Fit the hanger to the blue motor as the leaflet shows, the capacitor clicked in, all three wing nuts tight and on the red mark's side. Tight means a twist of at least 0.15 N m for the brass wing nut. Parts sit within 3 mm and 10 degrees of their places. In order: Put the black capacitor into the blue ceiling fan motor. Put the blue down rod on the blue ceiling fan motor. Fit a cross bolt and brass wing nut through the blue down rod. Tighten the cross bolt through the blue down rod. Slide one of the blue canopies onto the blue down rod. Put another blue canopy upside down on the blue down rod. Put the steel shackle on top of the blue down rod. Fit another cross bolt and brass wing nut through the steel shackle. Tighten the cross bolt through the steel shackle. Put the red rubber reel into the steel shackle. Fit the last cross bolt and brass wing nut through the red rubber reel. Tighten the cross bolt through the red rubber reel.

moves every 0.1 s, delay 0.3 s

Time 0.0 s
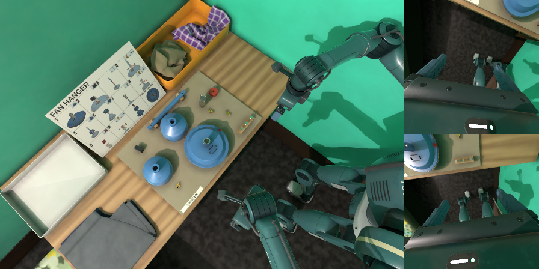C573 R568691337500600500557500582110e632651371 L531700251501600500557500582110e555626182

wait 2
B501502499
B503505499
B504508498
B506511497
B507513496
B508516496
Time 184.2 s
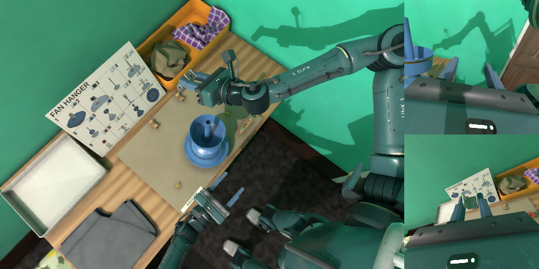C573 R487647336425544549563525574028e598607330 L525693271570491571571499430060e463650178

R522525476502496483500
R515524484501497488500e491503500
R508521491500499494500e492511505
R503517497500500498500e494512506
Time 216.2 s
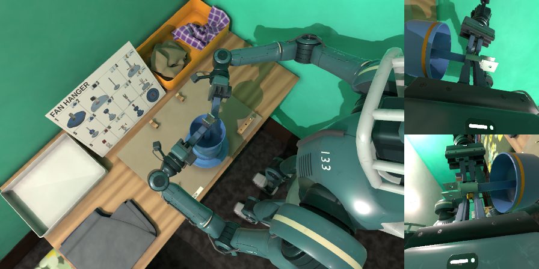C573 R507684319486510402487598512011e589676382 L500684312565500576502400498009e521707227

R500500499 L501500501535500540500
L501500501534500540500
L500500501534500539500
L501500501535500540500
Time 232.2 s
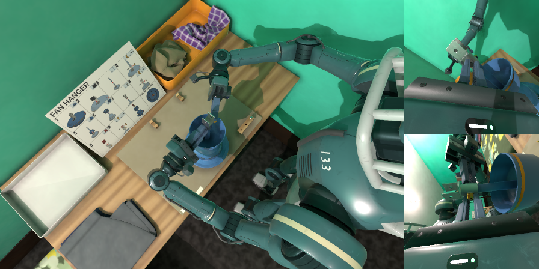C573 R507684319486509401487599511011e589676382 L500684312565500576533590472009e525709235

hold
hold
L500500500500500500514
L500500500500500500509
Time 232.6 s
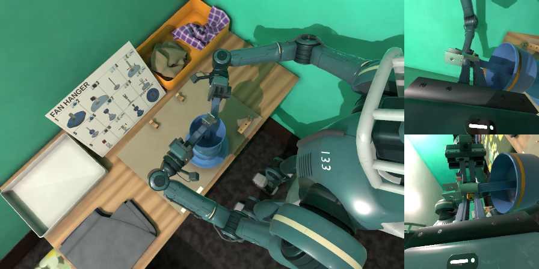C573 R507684319486509401487599511011e589676382 L500684312565500576504600497009e526709236

hold
hold
L500500500498500497500
L500500500486500483500e497499493
L500500500472500468500e492498485
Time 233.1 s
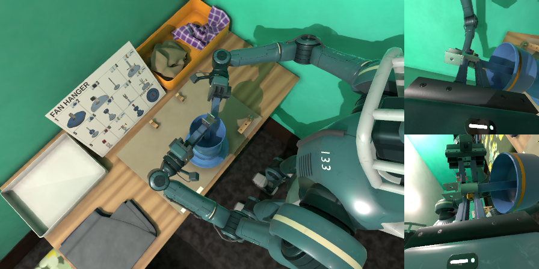C573 R507684319486509401487599511011e589676382 L500684312565500576504600497018e526709236

L500500500465500459500
L500500500464500458500
L500500500464500458500
R500500500 L500500500464500458500
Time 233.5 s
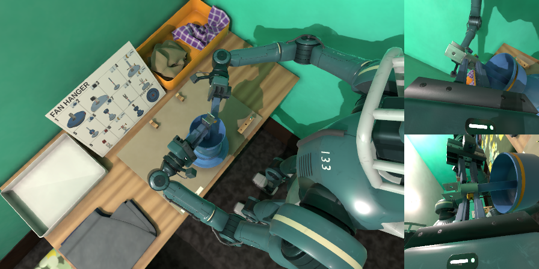C573 R507684319486509401487599511011e589676382 L500684312565500576534590471018e524709234

L500500499464500457500
L500500500464500458500
L500500500463501457500
L499500500464500458500
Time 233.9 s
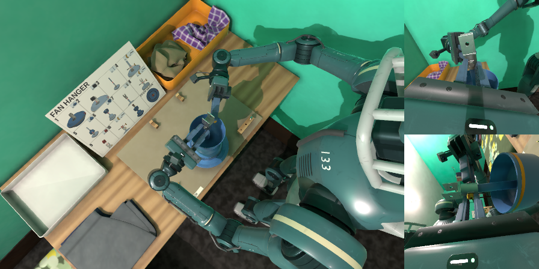C573 R507684319486509401487599511011e589676382 L500684312565499576573530439018e522708229

L500500500464500458500
L500500500464500457500
L500499500464500457500
L500500500464500458500
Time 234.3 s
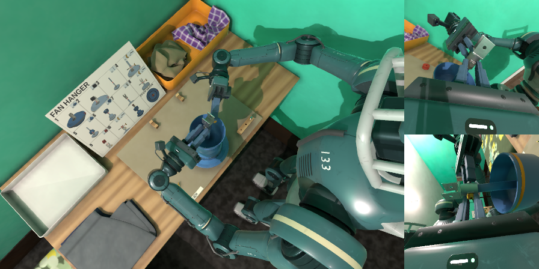C573 R507684319486509401487599511011e589676382 L500684312564500576567452443018e519707225

L500500500464500458500
L500500499464501457500
L500500499464500457500e494495492
L499500500463500457500
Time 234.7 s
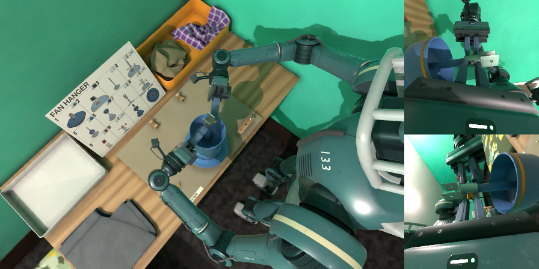C573 R507684319486509401487599511011e589676382 L500684313565500576520404483018e516705221

L500500500464500458500
L499500500464500458500
L500500500464500457500
L500500500464500457500
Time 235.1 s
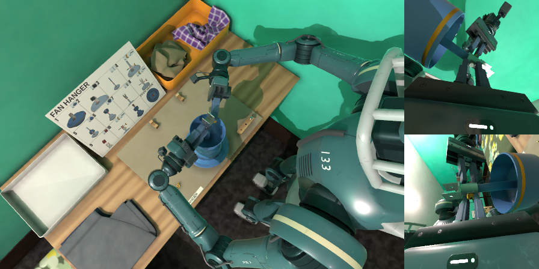C573 R507684319486509401487599511011e589676382 L500684312565500576461414533018e513702217

L500500500464500458500
L500500500463500457500
L500500500464500458500
L500500499467500461500
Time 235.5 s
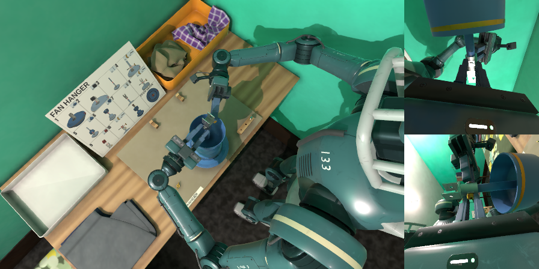C573 R507684319486509401487599511011e589676382 L500684312565499576426478563018e509698212

L499500499478500474500
L500500500
hold
L500500500500500500482
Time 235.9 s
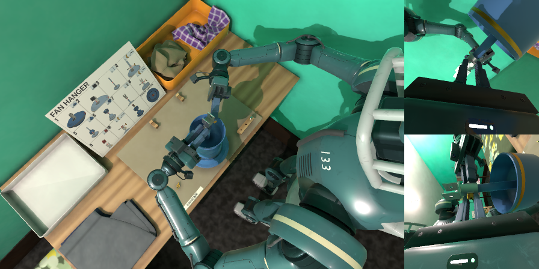C573 R507684319486509401487599511011e589676382 L500684312565500576434550556018e505693208

hold
hold
hold
L500500500503500503500
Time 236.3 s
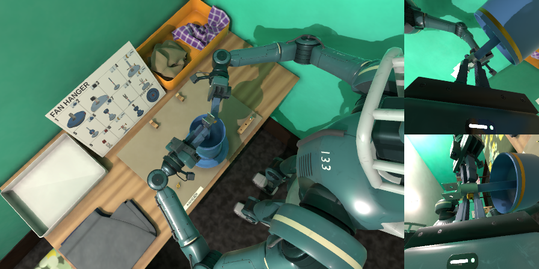C573 R507684319486509401487599511011e589676382 L500684312565500576437555554016e504693208

L500500500515500518500
L500500500528500533500
R500500500500500500500 L500500501535500540500
L500500501536500542500
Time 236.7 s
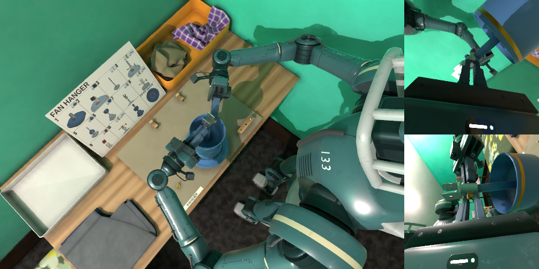C573 R507684319486509401487599511011e589676382 L500684312565499576434550556009e504693208

L500500500536500542500
L501500500537500542500
L501500500536500542500
L500500500536500542500
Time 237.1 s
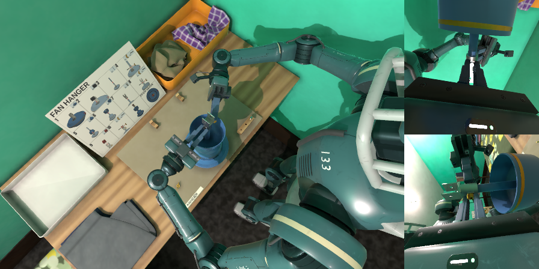C573 R507684319486509401487599511011e589676382 L500684312565500576425487564009e508697212

L500500500537500542500
L500500500537500542500
L501500501536500542500
L500499501536500543500
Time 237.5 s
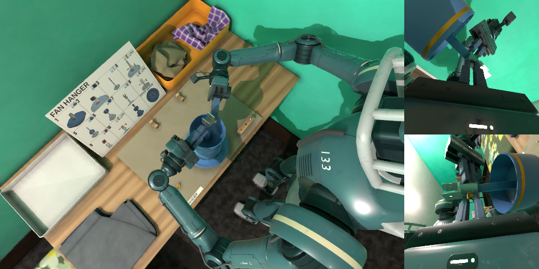C573 R507684319486509401487599511011e589676382 L500684312565500576461414533009e513702216

L500500500536500542500
R500500499 L500500500537500543500
L501500500537500542500
L501499500537500542500
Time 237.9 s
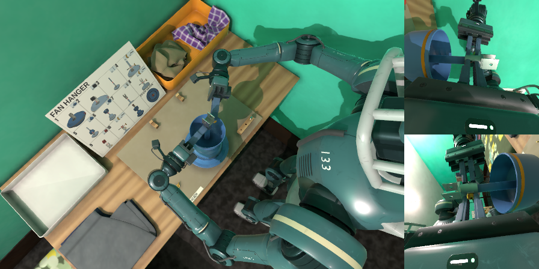C573 R507684319486509401487599511011e589676382 L500684312565500576513401489009e516705221

L501500501536500542500
L500500501536500542500
L500500501536500543500
L500500500537500543500
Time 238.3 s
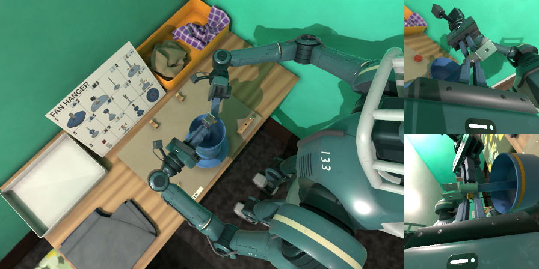C573 R507684319486509401487599511011e589676382 L500684312565499576563444446009e520707225

L501499500536500542500
L501500500536500542500
L500500500536500542500
L500500501537500543500
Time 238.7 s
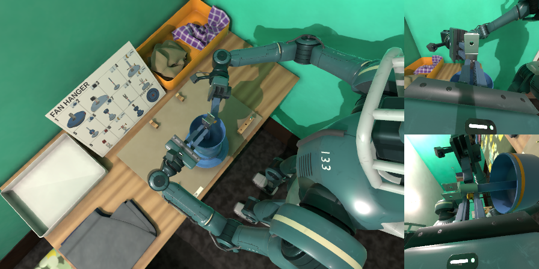C573 R507684319486509401487599511011e589676382 L500684312565500576572531439009e522708230

L500500501537500542500
L501499501535500539500
L501500500522500525500
L500500500508500510500
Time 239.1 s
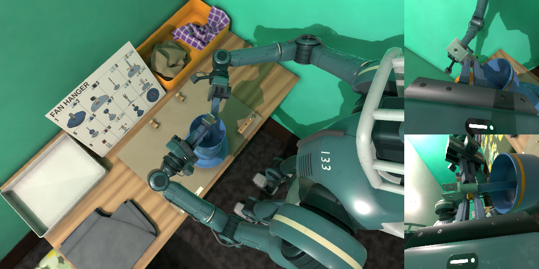C573 R507684319486509401487599511011e589676382 L500684312565500576533590472009e524709233

L500500500
hold
L500500500500500500515
L500500500500500500509
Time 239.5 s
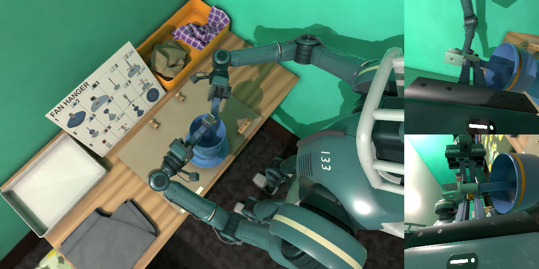C573 R507684319486509401487599511011e589676382 L500684312565500576504600497009e525709235

hold
hold
L500500500498500497500
L500500500486500483500
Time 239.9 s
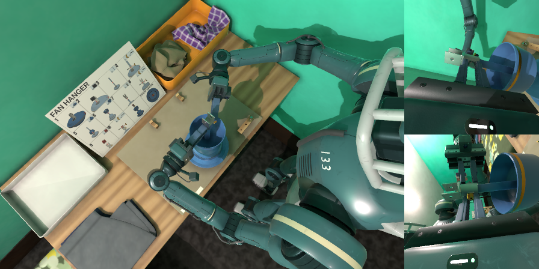C573 R507684319486509401487599511011e589676382 L500684312565500576504600497018e525709235

L500500500472500467500
L500500500465500459500
L500500500464500458500
L500500500464500458500
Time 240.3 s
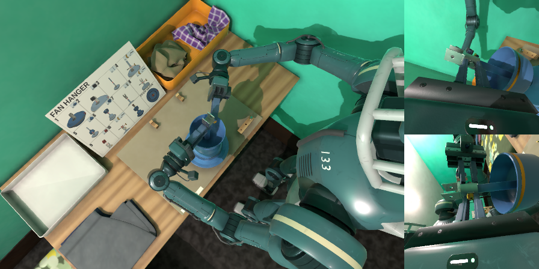C573 R507684319486509401487599511011e589676382 L500684312565499576520597484018e525709234

L500500500464500457500
L500500500464501457500e496498495
L500500500464501458500
L500500500463500458500
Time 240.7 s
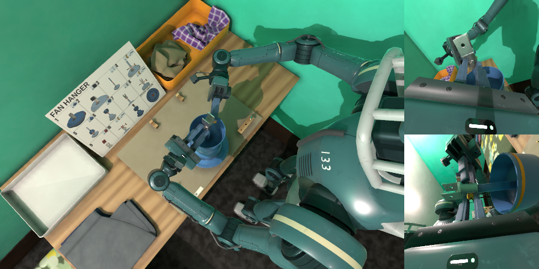C573 R507684319486509401487599511011e589676382 L500684312564500576563558448018e523708231

L500500500463500458500
L500500500464500457500
L500500500464500458500
L500500500464500458500
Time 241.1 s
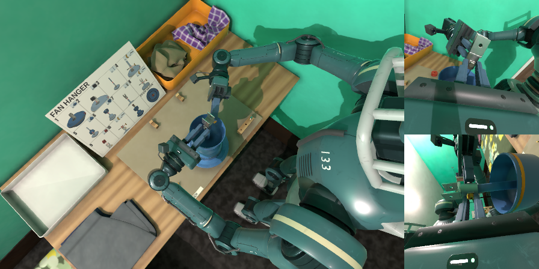C573 R507684319486509401487599511011e589676382 L500684312565500576573471438018e521707228

L500499500464500457500
L500500500464500458500
L500500499464500457500
L500500499464500457500
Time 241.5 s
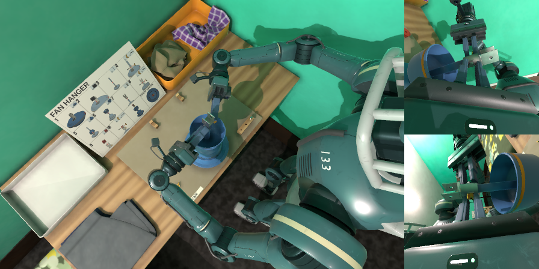C573 R507684319486509401487599511011e589676382 L500684313565500576534411471018e518706223

L499500500464500457500
L499500500464500458500
L500501500464501458500
L500500500464500458500
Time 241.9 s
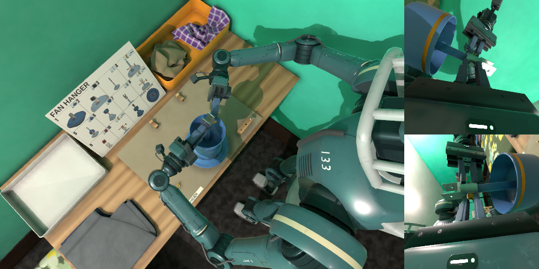C573 R507684319486509401487599511011e589676382 L500684312565499576474406521018e515703218

L500500500464500458500
L500500500464500458500
L500500500464500457500
L499500500464500457500
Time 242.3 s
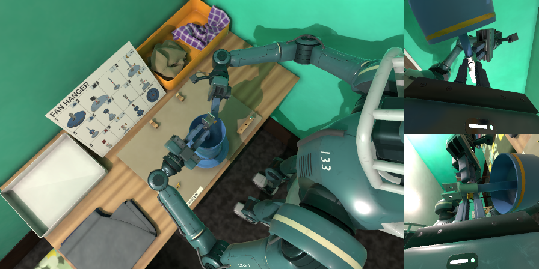C573 R507684319486509401487599511011e589676382 L500684312565500576431459559018e510700214

L500500499467500461500
L500500499478500475500
L500500500491500490500
hold
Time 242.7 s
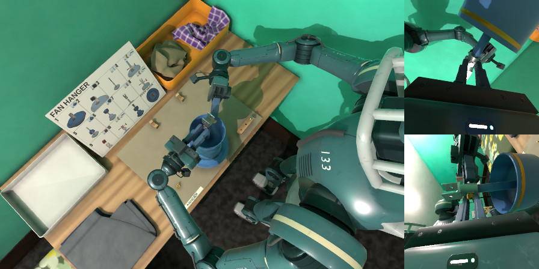C573 R507684319486509401487599511011e589676382 L500684313565499576429536561018e506695210

L500500500500500500482
hold
hold
hold
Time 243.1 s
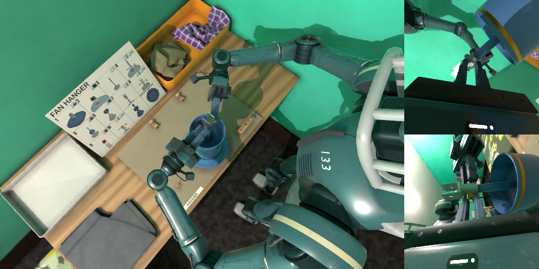C573 R507684319486509401487599511011e589676382 L500684312565500576436555554017e504693208

L500500500503500503500
L500500500515500517500
L500500500528500533500
L500500501535500541500
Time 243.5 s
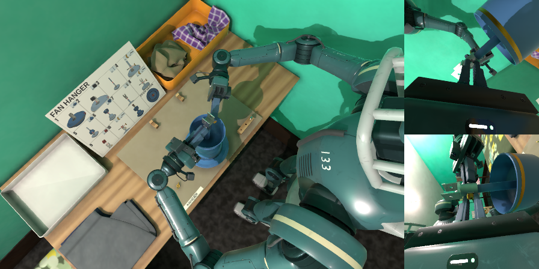C573 R507684319486509401487599511011e589676382 L500684312565500576436554555009e504693208

L500500501536500542500
L500500500536500542500
R500499499 L500500500536500541500
L500500500536500542500
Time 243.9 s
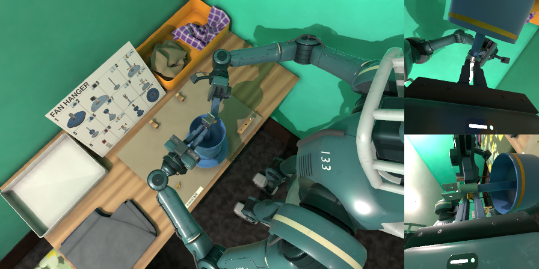C573 R507684319486509401487599511011e589676382 L500684312565500576424496565009e507697211

L500500500537500542500
L501500501537500542500
L500500501536500542500
L500500501536500542500
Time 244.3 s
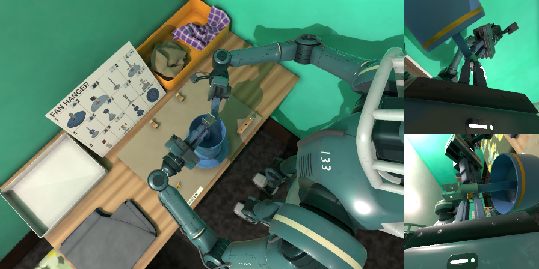C573 R507684319486510401487599511011e589676382 L500684312565500576443433548009e512701215

R500500499 L500500500536500542500
L501500500536500542500
L501500500537500543500
L500500501537500542500
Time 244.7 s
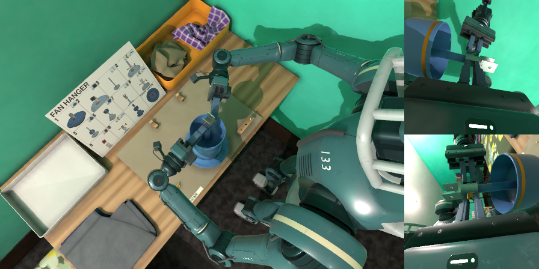C573 R507684319486510401487599511011e589676382 L500684312565499576505400495009e516704220

L500500501536500542500
L500500501537500542500
L501500500537500542500
L501500500536500542500
